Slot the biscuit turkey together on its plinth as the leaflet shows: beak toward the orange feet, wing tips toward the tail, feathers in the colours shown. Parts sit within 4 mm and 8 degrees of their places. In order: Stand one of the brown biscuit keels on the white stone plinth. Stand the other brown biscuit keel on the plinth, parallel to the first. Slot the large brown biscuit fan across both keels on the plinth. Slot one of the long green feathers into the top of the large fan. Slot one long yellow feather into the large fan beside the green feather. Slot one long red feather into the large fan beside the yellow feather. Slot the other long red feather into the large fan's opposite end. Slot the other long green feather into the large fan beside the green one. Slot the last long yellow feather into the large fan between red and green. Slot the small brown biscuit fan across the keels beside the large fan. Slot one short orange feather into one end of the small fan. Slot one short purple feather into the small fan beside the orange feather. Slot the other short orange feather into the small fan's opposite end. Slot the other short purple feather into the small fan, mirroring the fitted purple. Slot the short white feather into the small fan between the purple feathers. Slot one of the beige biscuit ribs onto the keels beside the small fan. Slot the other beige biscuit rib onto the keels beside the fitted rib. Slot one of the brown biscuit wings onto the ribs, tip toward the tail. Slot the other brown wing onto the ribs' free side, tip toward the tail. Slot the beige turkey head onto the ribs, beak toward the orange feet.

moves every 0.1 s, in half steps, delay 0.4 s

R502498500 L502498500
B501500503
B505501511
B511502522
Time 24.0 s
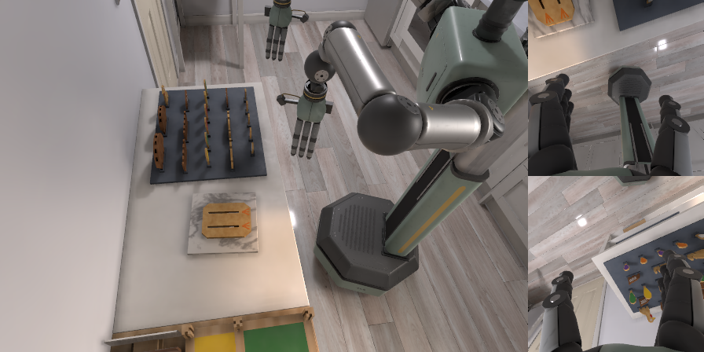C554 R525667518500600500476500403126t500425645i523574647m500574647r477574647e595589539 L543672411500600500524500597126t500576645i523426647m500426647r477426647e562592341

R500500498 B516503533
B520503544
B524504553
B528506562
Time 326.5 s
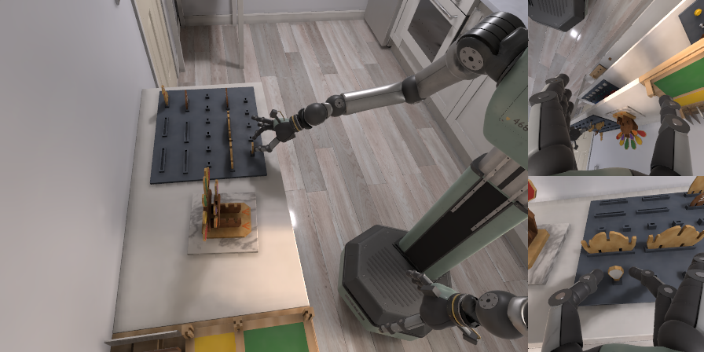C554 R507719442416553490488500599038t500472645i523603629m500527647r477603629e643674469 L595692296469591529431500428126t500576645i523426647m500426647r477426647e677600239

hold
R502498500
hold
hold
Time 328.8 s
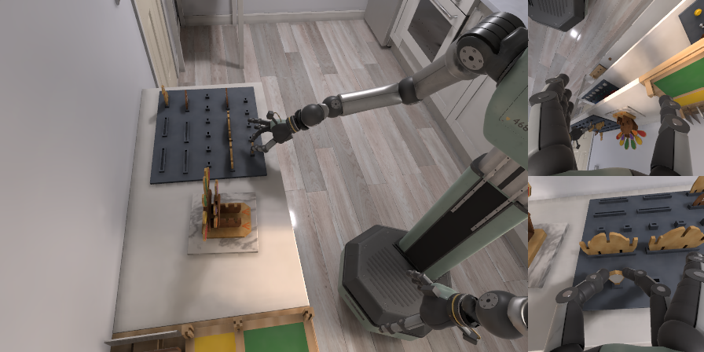C554 R505720442417554490488499599017t500482645i523596635m500516647r477597634e640675468 L595692296469591529431500428126t500576645i523426647m500426647r477426647e677600239

Ri500498501r500497502
hold
R502496500t500504498i500498501m500494498r500497502
R502494500r500497502
R502488500t500504499i500498502e497496508
R502484500r500498501
R502480502i500498501r500498501
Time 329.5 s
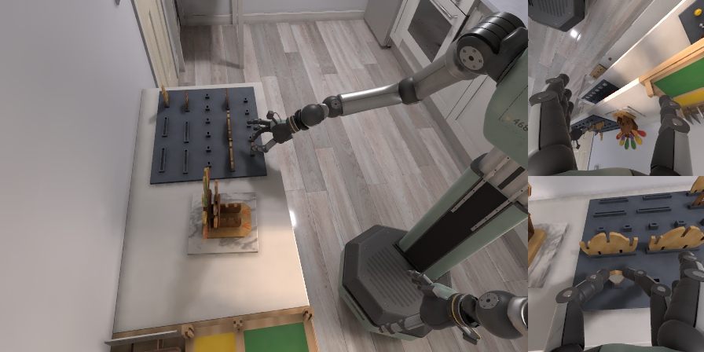C554 R505720442417554490488499599017t500482645i523590638m500516646r477591638e640675468 L595692296469591529431500428126t500576645i523426647m500426647r477426647e677600239

R504478502i500498501m500493498r500498501
R508468499t500505499i500498501r500498501
R514458496t500505498i500498501
R521444490r500498501
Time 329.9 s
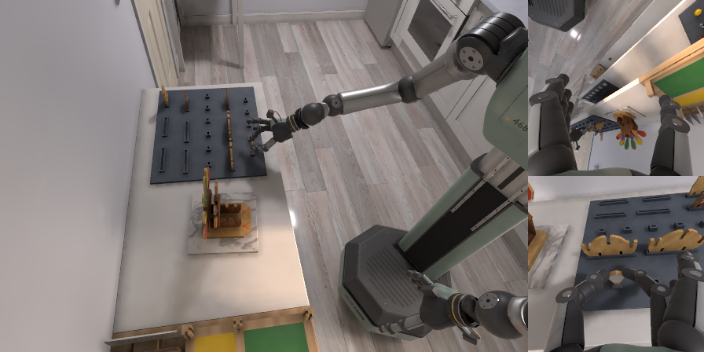C554 R505718441417554490488499599017t500482645i523589640m500516646r477588640e640674470 L595692296469591529431500428126t500576645i523426647m500426647r477426647e677600239

R524432479i500498501m500492497r500498501e509492511
R514438458i500498501r500498501
R497450440500502500500r500498501
R484460427t500505498i500498501m500491497r500497501e457514475
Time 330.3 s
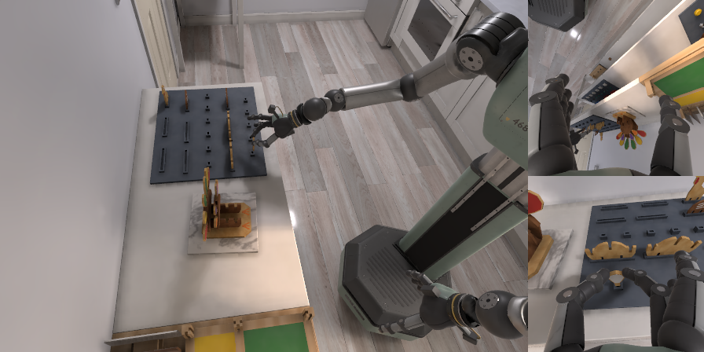C554 R506711441417554490488499599017t500482645i523586641m500516646r477586641e641673471 L595692296469591529431500428126t500576645i523426647m500426647r477426647e677600239

R479466422500502500500t500506498i500497501r500497502
R480466424500502500500i500497502
R482466426r500498501e444510468
R482466424500502500500i500498501r500497501
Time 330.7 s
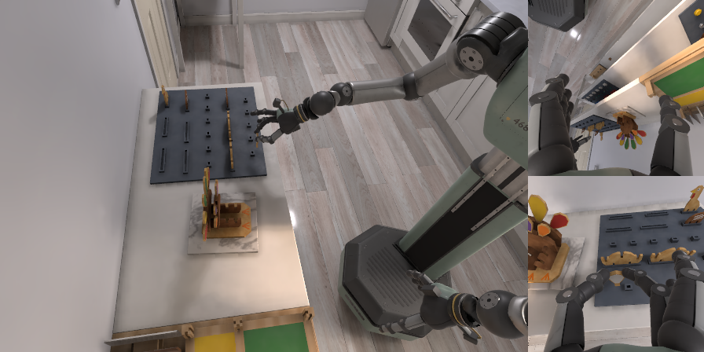C554 R508699433417554491489499599016t500482645i523584642m500516646r477584642e640673471 L595692296469591529431500428126t500576645i523426647m500426647r477426647e677600239

R482468424
R479472420498502500500i500498501e430496467
R477478416498502500500
R477486416500502500500
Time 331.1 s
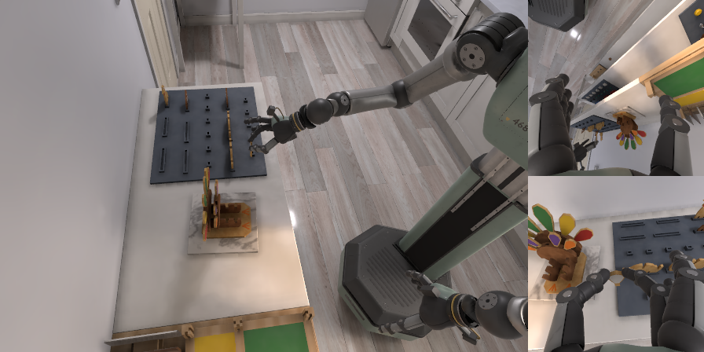C554 R503692416417555492490499599016t500482644i523581644m500516646r477581644e630676464 L595692296469591529431500428126t500576645i523426647m500426647r477426647e677600239

R479490418500502500500
R479490418500502500500i500499500m500491497r500499501e425480458
R479488418500502500500
R473490422500502500500
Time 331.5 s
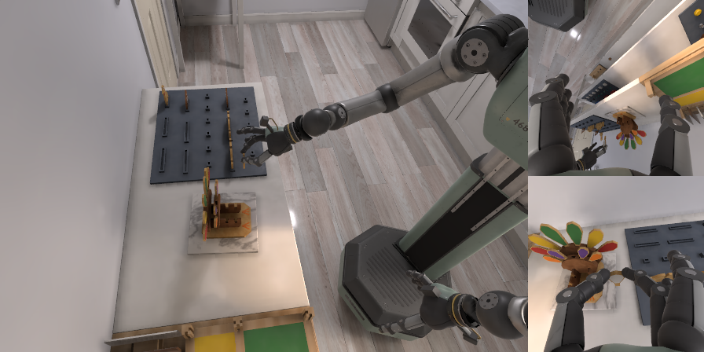C554 R498686399417555493492500600016t500482644i523579645m500516646r477579644e615676458 L595692296469591529431500428126t500576645i523426647m500426647r477426647e677600239

R470494431
R467502453
R461506476
R467508492e485496470
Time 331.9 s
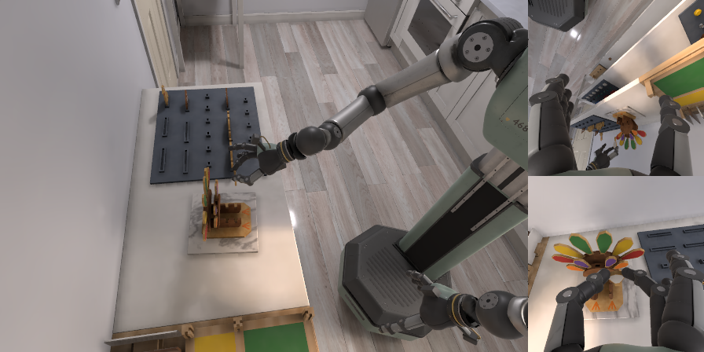C554 R492685381417555495494500600016t500482644i523578645m500516646r477578645e600672449 L595692296469591529431500428126t500576645i523426647m500426647r477426647e678600239

R474504497
R488502499
hold
R502498502
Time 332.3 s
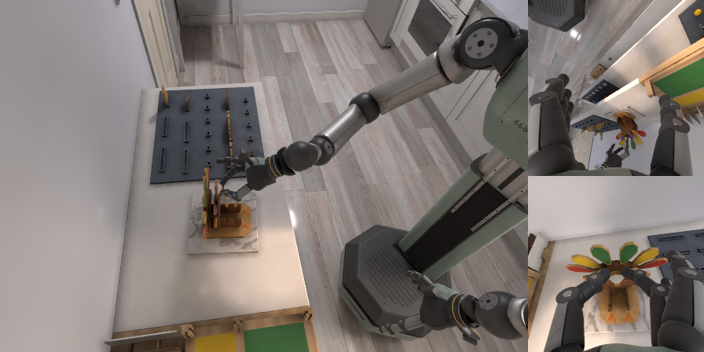C554 R484685370417555496494500600016t500482644i523578645m500516646r477578645e592670438 L595692295469591529431500428126t500576645i523426647m500426647r477426647e678600239

hold
hold
hold
R502498504
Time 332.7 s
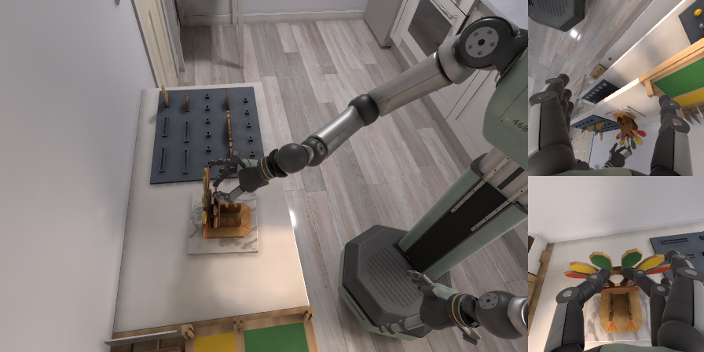C554 R480686369417555495494500600016t500482644i523578645m500516646r477578645e591669436 L595692296469591529431500428126t500576645i523426647m500426647r477426647e678600239

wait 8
R500498500500502500500
R496502498500504500500
R494506499502504502500
R496508498
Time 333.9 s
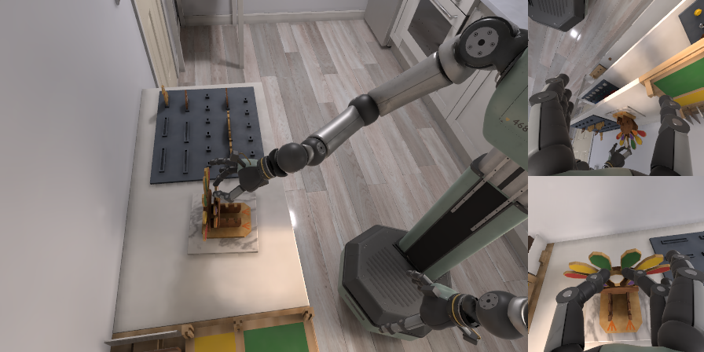C554 R480686370417555495494500600016t500482644i523578645m500516646r477578645e591670436 L595692296469591529431500428126t500576645i523426647m500426647r477426647e678600239

R500508502
R504508500
R504506500
R502502500
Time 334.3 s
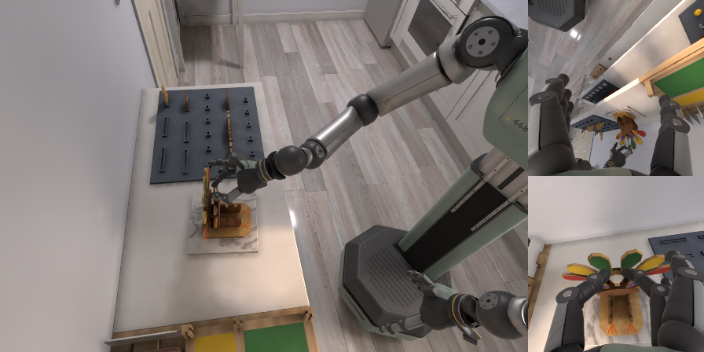C554 R479687370416555498496499600016t500482644i523578645m500516646r477578645e590669435 L595692295469591529431500428126t500576645i523426647m500426647r477426647e678600239

R500502502
R502502502
R502504500
R502504500
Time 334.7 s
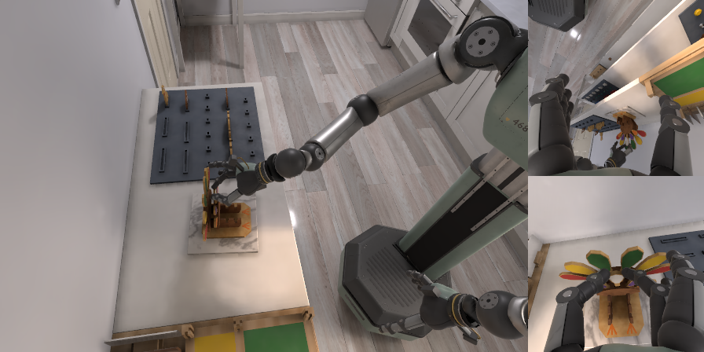C554 R479689369416555498496499600016t500482644i523578645m500516646r477578645e590669435 L595692296469591529431500428126t500576645i523426647m500426647r477426647e678600239

R502504502
R502506502
R502506502
R502506502
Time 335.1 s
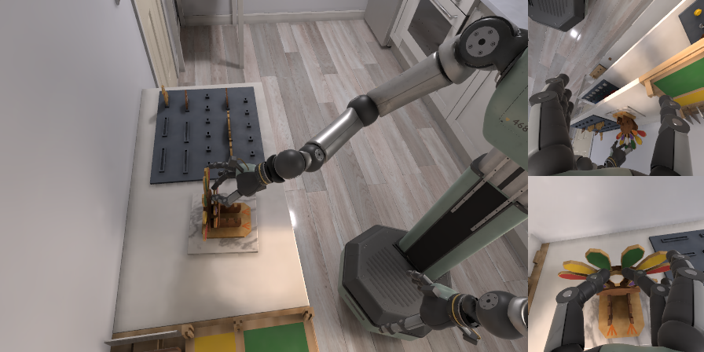C554 R479690369416555498496499600016t500482644i523578645m500516646r477578645e590669435 L595692296469591529431500428126t500576645i523426647m500426647r477426647e678600239

R502508502
R502508500
R502506500
R502504500
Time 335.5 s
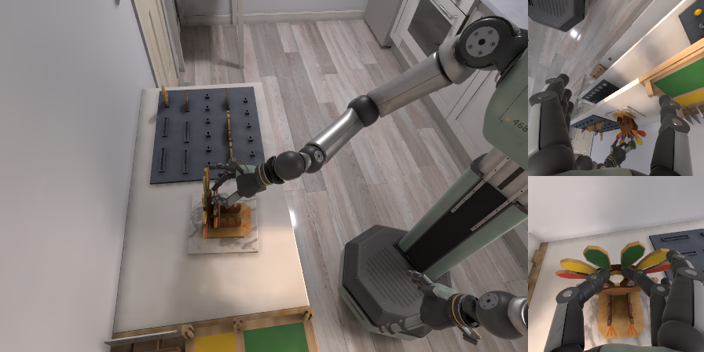C554 R479692369416555498496499600016t500482644i523578645m500516646r477578645e590669435 L595692296469591529431500428126t500576645i523426647m500426647r477426647e678600239

R502504502
R502504502
hold
R504502500
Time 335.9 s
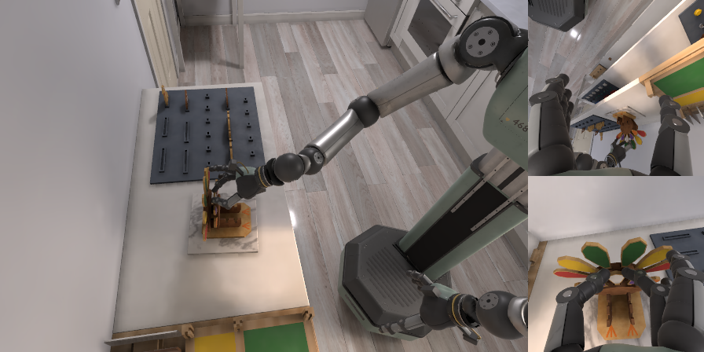C554 R479694369416555498496499600016t500482644i523578645m500516646r477578645e591670434 L595692296469591529431500428126t500576645i523426647m500426647r477426647e678600239

R502498500
hold
hold
hold
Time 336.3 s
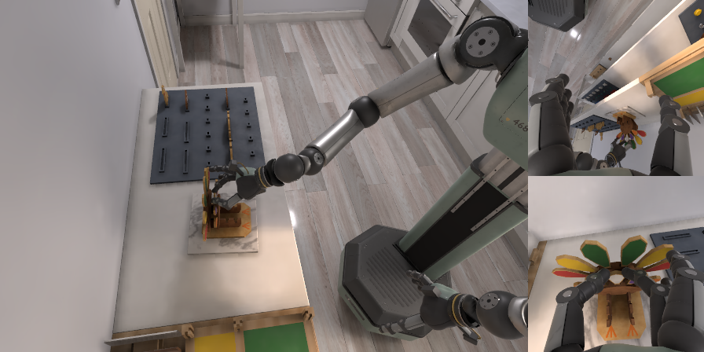C554 R479695369416555498496499600016t500482644i523578645m500516646r477578645e591670434 L595692296469591529431500428126t500576645i523426647m500426647r477426647e678600239

R502498502
hold
hold
hold
hold
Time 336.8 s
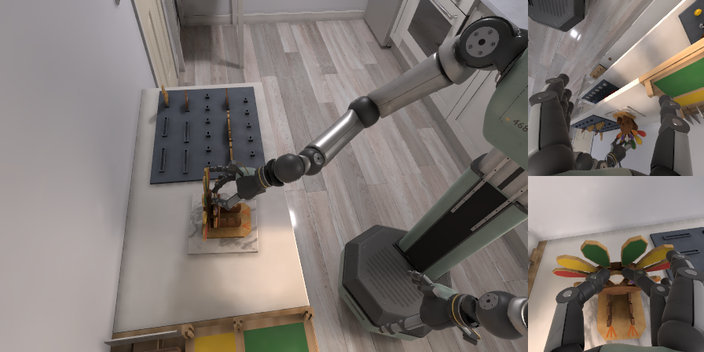C554 R479694369416555498496499600016t500482644i523578645m500516646r477578645e591670434 L595692296469591529431500428126t500576645i523426647m500426647r477426647e678600239

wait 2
Rt500504499m500495499
Rt500501500m500499500
Rt500499500m500501500
hold
Rt500499500
Rt500498500m500501500
Rt500497500m500502500
hold
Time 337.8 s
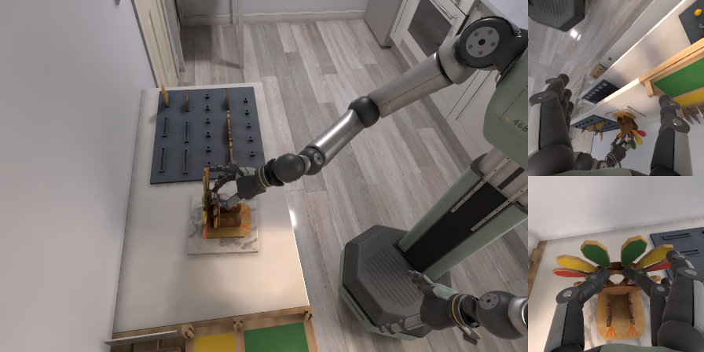C554 R479694369416555498496499600019t500481645i523578645m500518647r477578645e591670434 L595692295469591529431500428126t500576645i523426647m500426647r477426647e678600239

Rt500499500i500506497r500506497
Ri500513493m500501500r500514492
Ri500514492r500519489
Rt500499500i500513491m500501500r500515490
Ri500511493r500511492
Ri500508494r500507494
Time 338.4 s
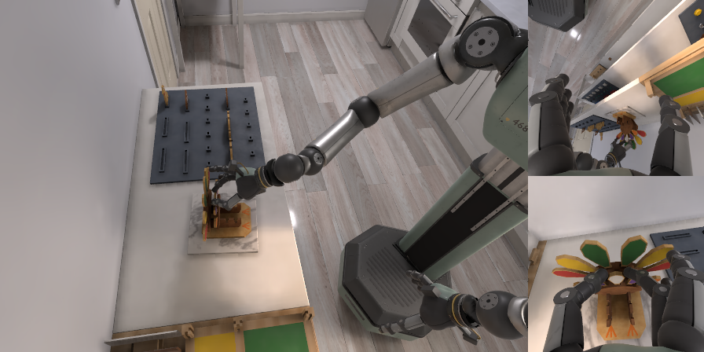C554 R479695369416555498496499600023t500479645i523579644m500519647r477579645e591670434 L595692296469591529431500428126t500576645i523426647m500426647r477426647e678600239

Ri500506495
R506496501i500503497
R512492501r500503497
R520486502i500504496
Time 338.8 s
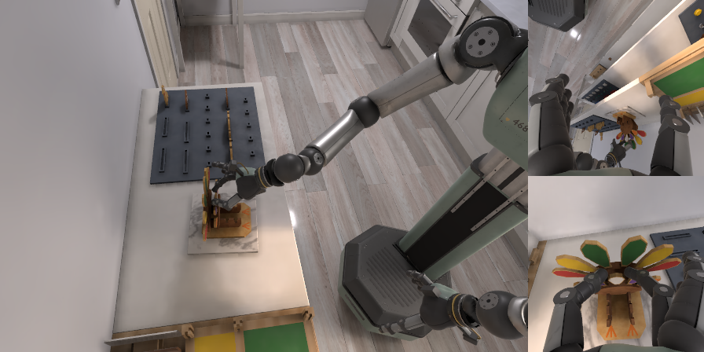C554 R479695369416555498496499600024t500478645i523596634m500520647r477598633e591670434 L595692296469591529431500428126t500576645i523426647m500426647r477426647e678600239

R528478501i500504496
R534476502
R536476502i500504496
R530480501
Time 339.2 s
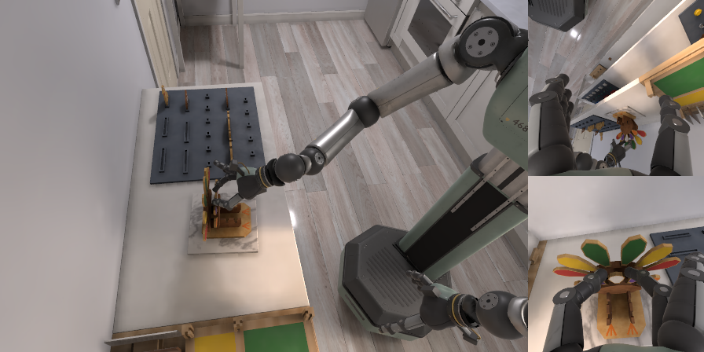C554 R480694369416555498496499600025t500478645i523599633m500520647r477599632e591670435 L595692295469591529431500428126t500576645i523426647m500426647r477426647e678600239

R516488500
hold
Ri500504496
hold
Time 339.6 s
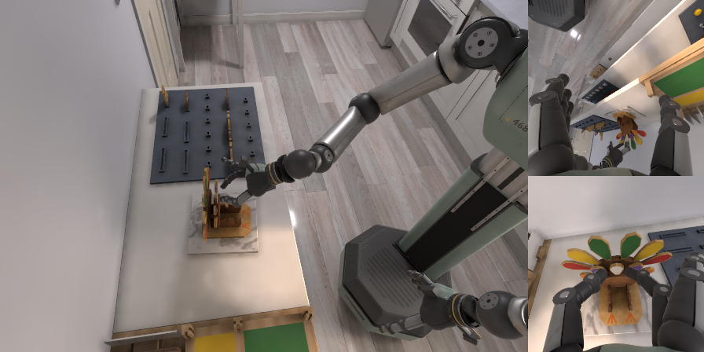C554 R486690369416555497496499600025t500478645i523598633m500520647r477600632e592670439 L595692296469591529431500428126t500576645i523426647m500426647r477426647e678600239

R505498508t500497500m500503500
R511502523t500494500m500506500
R517508542t500491500i500504496m500509500
R523514562498498502500t500489500m500511500e538508552
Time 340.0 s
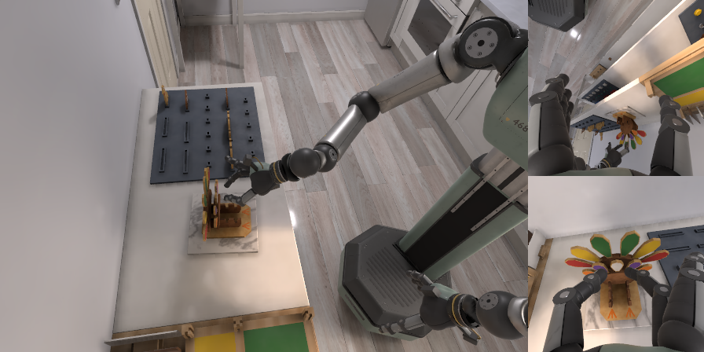C554 R488688369416555498496499600025t500478645i523598633m500520647r477600632e592669440 L595692295469591529431500428126t500576645i523426647m500426647r477426647e678600239

R526518574498496504500t500488500m500511500
R527522578t500488500m500512500
R526522576500496502500t500488500i500504496m500512500
R524520574500496502500t500487500m500512500e552500555
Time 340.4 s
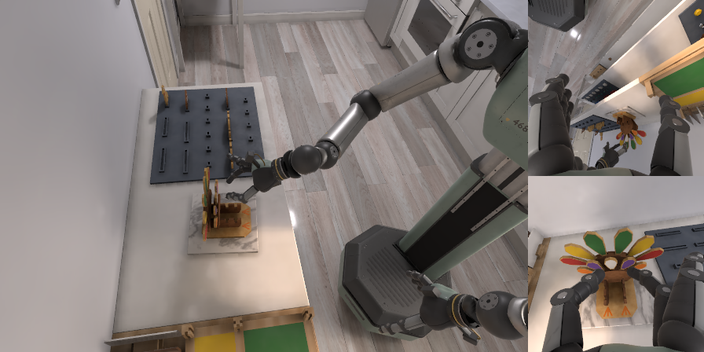C554 R490689374416555498496499600035t500473645i523598633m500526647r477600632e595671443 L595692295469591529431500428126t500576645i523426647m500426647r477426647e678600239

R524520574500498502500t500487500m500512500
R522518574500498502500t500487500m500511500
R518522572500496502500t500488500i500504496m500511500e544486550
R510526573t500488500m500511500
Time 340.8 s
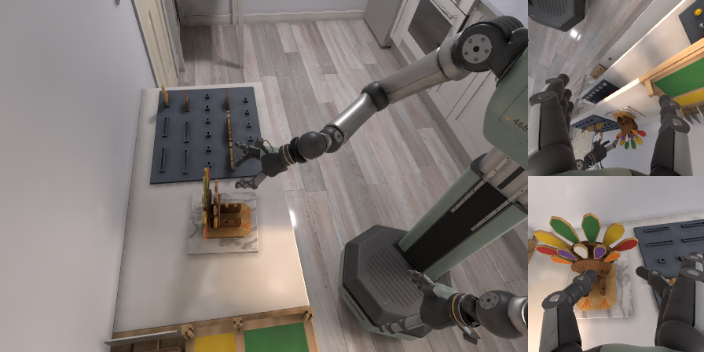C554 R495694390415553495493499600062t500460645i523598634m500540647r477600632e607672457 L595692296469591529431500428126t500576645i523426647m500426647r477426647e678600239

R504532576500498502500t500489500m500512499
R504532576498498502500t500487499m500512499e530482537
R504532574t500488500i500504497m500511500
R504532572500498502500t500491500m500509500
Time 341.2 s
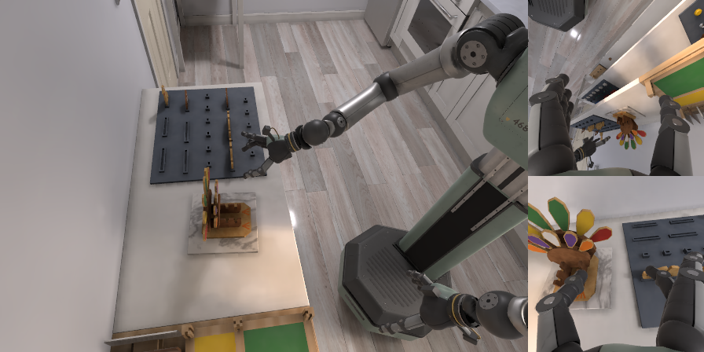C554 R500699406415552493491499600090t500445645i523597634m500554647r477600632e618670469 L595692296469591529431500428126t500576645i523426647m500426647r477426647e678600239

R497534567m500505500
R486540560500498502500t500496500i500504496e499488510
R475542545
R469540530i500504497
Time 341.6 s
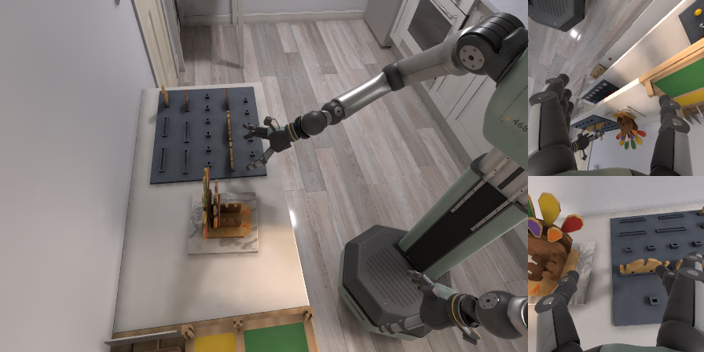C554 R501706422414551491490500599120t500432645i523597634m500569647r477600632e626666477 L595692296469591529431500428126t500576645i523426647m500426647r477426647e678600239

R468530516i500502498
R474520505i500503497
R484512500
R494502499r500504496
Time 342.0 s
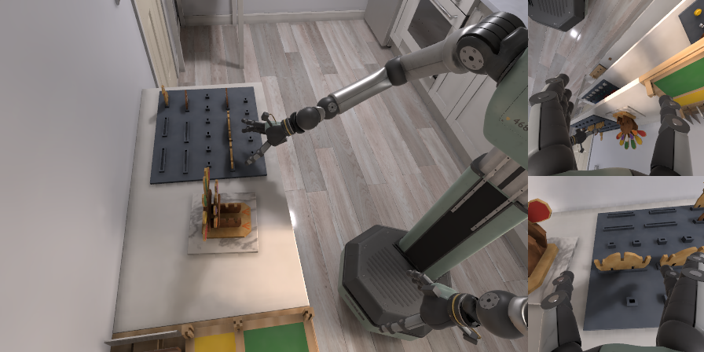C554 R498715435414550490488500599126t500425645i523599632m500574647r477600632e627664480 L595692296469591529431500428126t500576645i523426647m500426647r477426647e677600239

R500498500
hold
hold
hold
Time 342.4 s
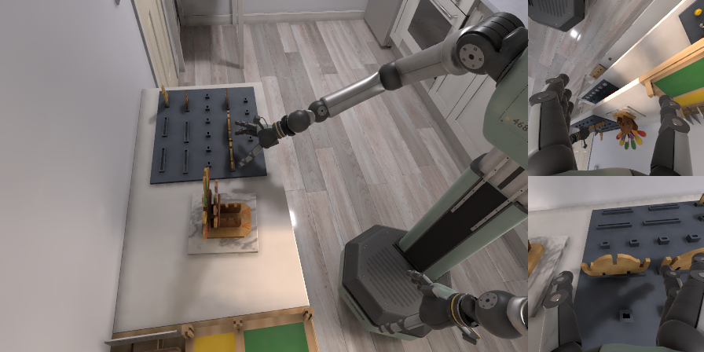C554 R491721437414550490488500599126t500424645i523602630m500574647r477600632e622666476 L595692296469591529431500428126t500576645i523426647m500426647r477426647e677600239

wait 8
R502498498
R498500498
R496502498
R494504497
R494504497500498500500
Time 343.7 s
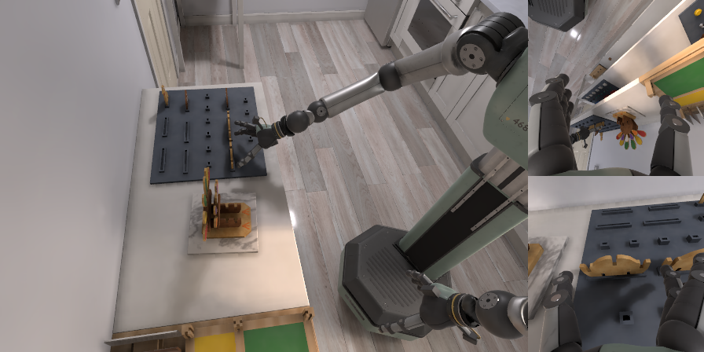C554 R491721437414550490488500599126t500424645i523603629m500574647r477600632e622666476 L595692296469591529431500428126t500576645i523426647m500426647r477426647e677600239

R492502497
R492502497
R494504499
R494504499
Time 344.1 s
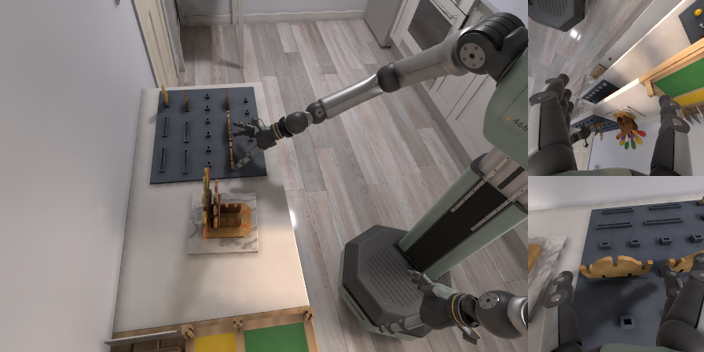C554 R490722436414550490488500599126t500424645i523603629m500574647r477600632e621667474 L595692296469591529431500428126t500576645i523426647m500426647r477426647e677600239

R494504499
R494502499
R496500498
R498498498
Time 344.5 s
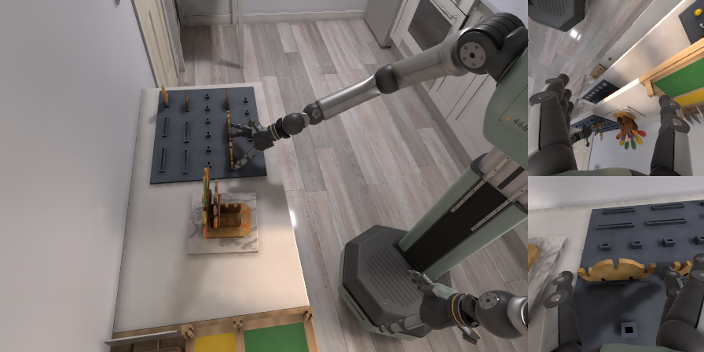C554 R487723436414550489487500599126t500424645i523603629m500574647r477600632e619667473 L595692296469591529431500428126t500576645i523426647m500426647r477426647e677600239

hold
hold
hold
hold
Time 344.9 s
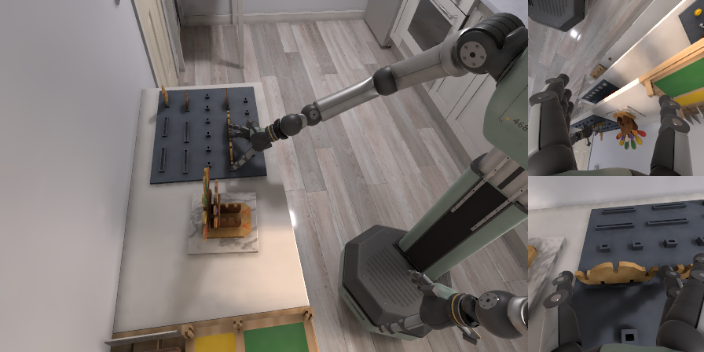C554 R486724436414550489487500599126t500424645i523603629m500574647r477600632e617668471 L595692296469591529431500428126t500576645i523426647m500426647r477426647e677600239

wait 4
R502500502t500503500m500496500r500503498
R500500504t500507500m500493500
Rt500510500m500491500
Rt500505500m500496500
Rt500499500m500497501
Rt500504502i500496503m500487503r500497503
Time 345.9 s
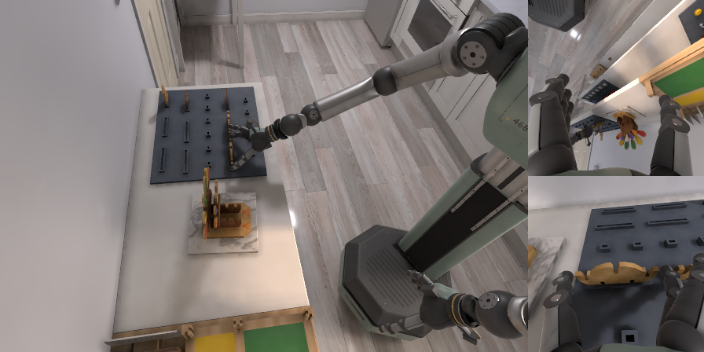C554 R486724436414550489487500599126t500425645i523603629m500573647r477601631e617668471 L595692296469591529431500428126t500576645i523426647m500426647r477426647e677600239

Rt500511503i500494505m500479504r500494505
Rt500514504i500494505m500479504r500494505
Rt500516503i500494505m500479502r500494505
Ri500494505r500494505
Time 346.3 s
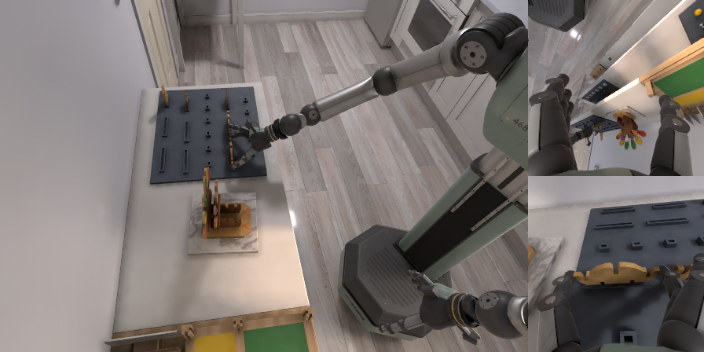C554 R485725436414550489487500599120t500430645i523603629m500568646r477602629e617668471 L595692296469591529431500428126t500576645i523426647m500426647r477426647e677600239

Ri500493505m500478502r500493505
Ri500493504m500477503
Ri500493504
Ri500493504r500496503
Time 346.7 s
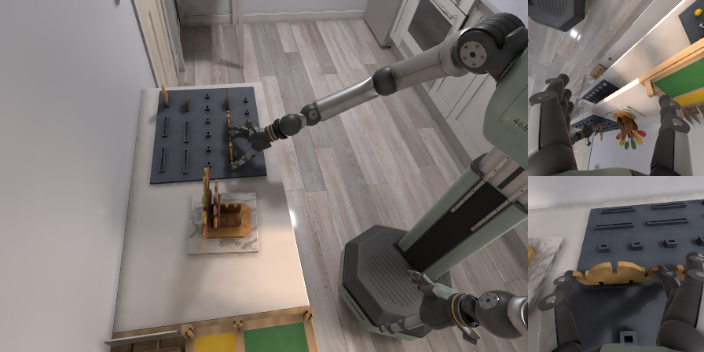C554 R485724436414550489487500599116t500431646i523596634m500565647r477597634e617668471 L595692296469591529431500428126t500576645i523426647m500426647r477426647e677600239

Ri500493504r500495503
R502494500i500493504r500497502
R502490500e494494505
R502484500
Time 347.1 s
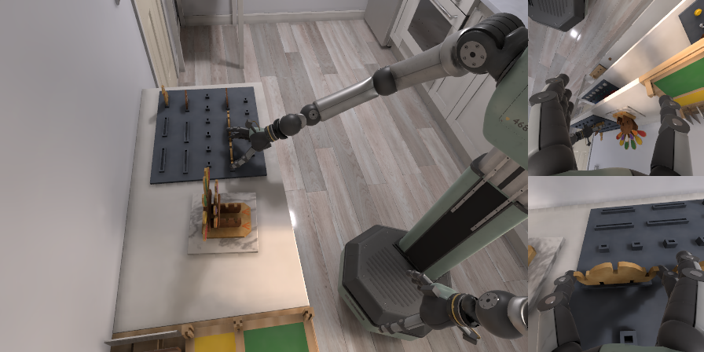C554 R485724436414550489487500599116t500432646i523587640m500566647r477589639e617668471 L595692296469591529431500428126t500576645i523426647m500426647r477426647e677600239

R504482500
R508478499
R510472497
R511468491
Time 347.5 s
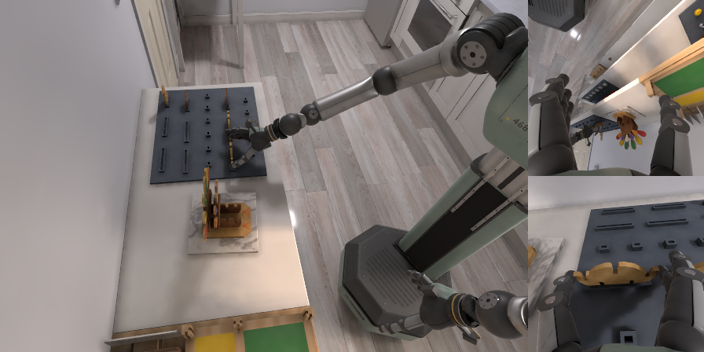C554 R485724436414550489487500599116t500432645i523580645m500566647r477586642e617667472 L595692296469591529431500428126t500576645i523426647m500426647r477426647e677600239

R514464480
R520456466e505498506
R523448453500502500500
R520454441e495508489
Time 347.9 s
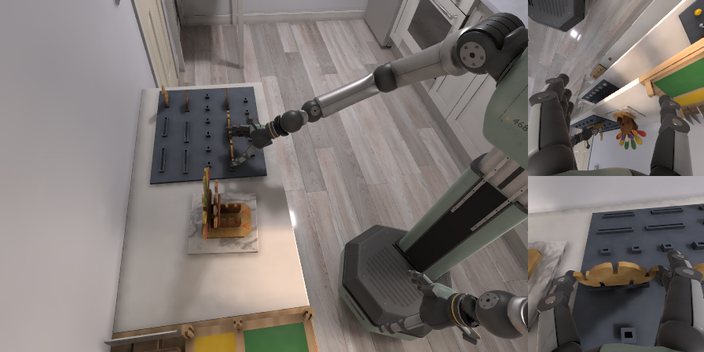C554 R486720436414550489487500599116t500432645i523579645m500566647r477586642e618666474 L595692296469591529431500428126t500576645i523426647m500426647r477426647e677600239

R512464430500504502500
R510470424e480520466
R509472421498504500500
R507478421
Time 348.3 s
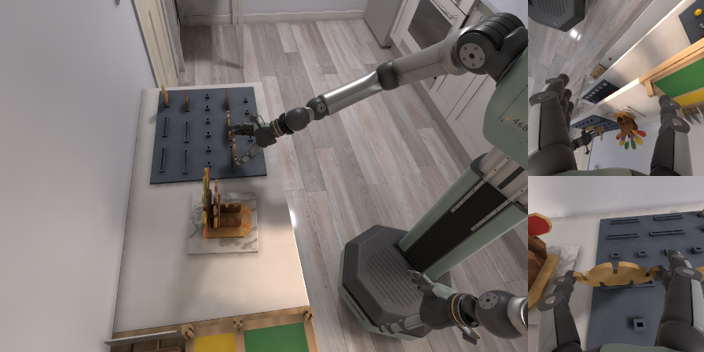C554 R490711429414550490488500599116t500432645i523579645m500566647r477586642e620665475 L595692296469591529431500428126t500576645i523426647m500426647r477426647e677600239

R505484417500502502500e468516451
R503490419500502502500
R503498421
R503500419500502500500e465516441
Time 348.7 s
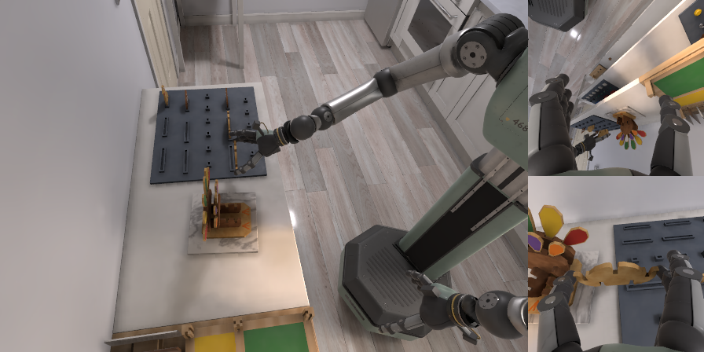C554 R491704413414550492491500600116t500432645i523579645m500565647r477586642e617669469 L595692296469591529431500428126t500576645i523426647m500426647r477426647e677600239

R503500417
R503500419500502502500
R501502421
R493506438500502500500e471502441
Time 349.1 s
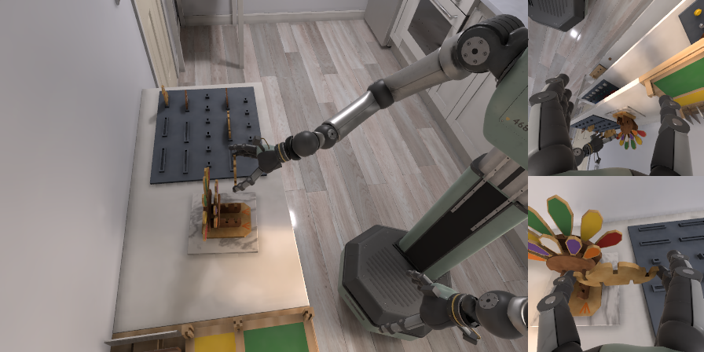C554 R492702396413549493492500600116t500432645i523579645m500565647r477586642e611673458 L595692296469591529431500428126t500576645i523426647m500426647r477426647e677600239

R487512455
R483512472
R488508479
R493502491
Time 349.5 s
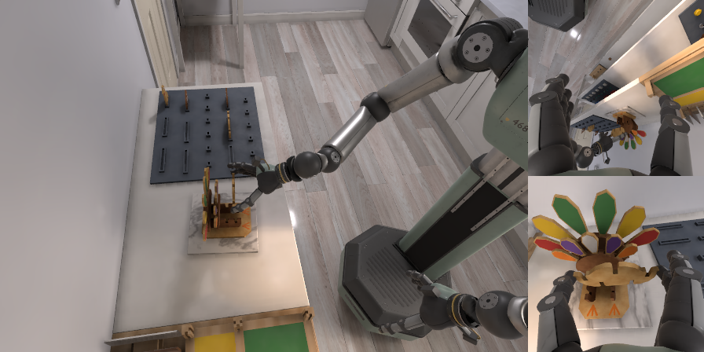C554 R491703378413549494493500600116t500432645i523579645m500565647r477586642e604676445 L595692296469591529431500428126t500576645i523426647m500426647r477426647e678600239

hold
hold
hold
hold
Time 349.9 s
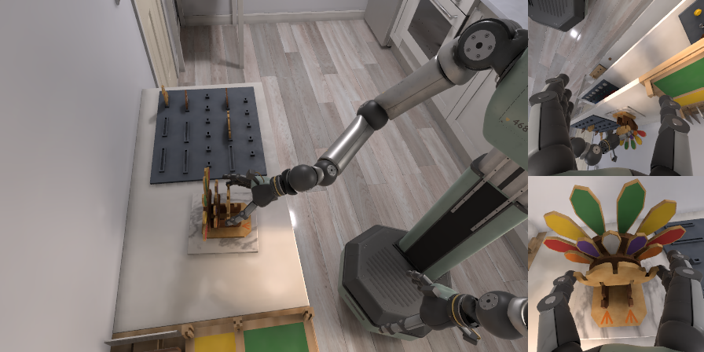C554 R488706370413549495494500600116t500432645i523579645m500565647r477586642e600676437 L595692295469591529431500428126t500576645i523426647m500426647r477426647e678600239

hold
hold
R500500504
hold
R502498502
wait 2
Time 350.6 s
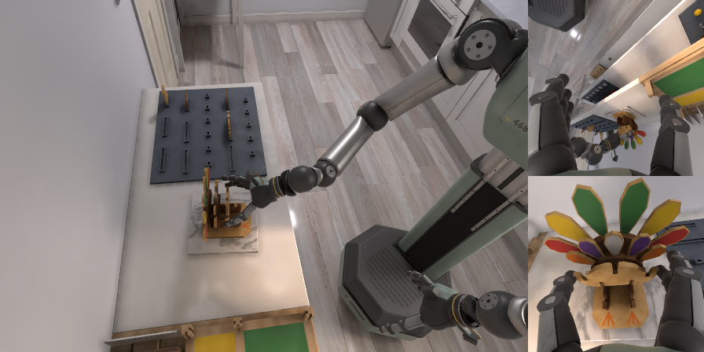C554 R487706370413549495494500600116t500432645i523579645m500565647r477586642e600676436 L595692295469591529431500428126t500576645i523426647m500426647r477426647e678600239

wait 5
R500498502
R498502502500500502500
R498506500
R498508500
R498508500
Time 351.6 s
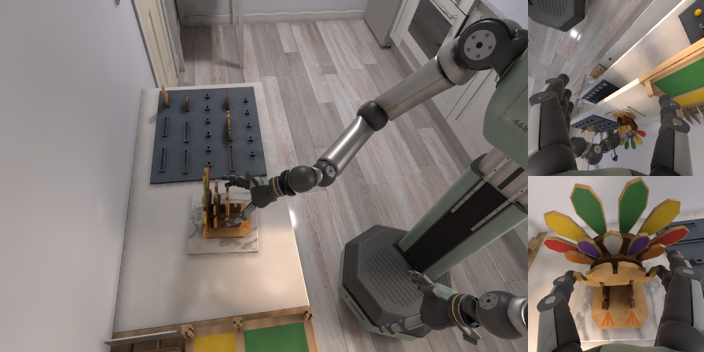C554 R487706370413549495494500600116t500432645i523579645m500565647r477586642e600676436 L595692296469591529431500428126t500576645i523426647m500426647r477426647e678600239

R498508500
R500508502
R502510502
R502510502
